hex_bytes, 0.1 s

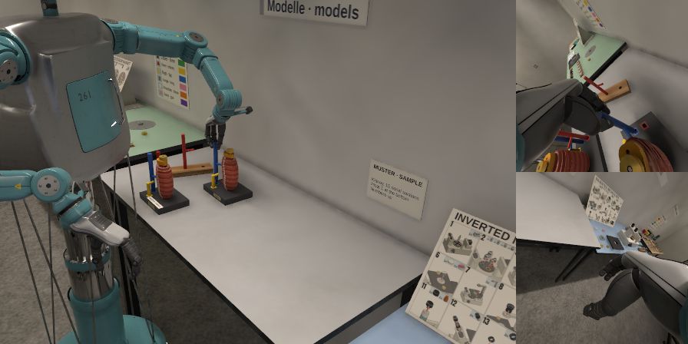R -301 574 777, 1 100 0, 97 -1 -24, 65, tips 15 7 125, 21 87 126, 4 87 125. L -152 569 1518, -2 100 0, 63 1 -78, 8, tips 15 -34 124, 21 -57 126, 4 -57 126. Base. Camera 750, 0 41 91, 100 0 0

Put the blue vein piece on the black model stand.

80080080080080080051A80080080080080080080080080080580480A8007FF7F1FFF800800800800800800800800800800800800
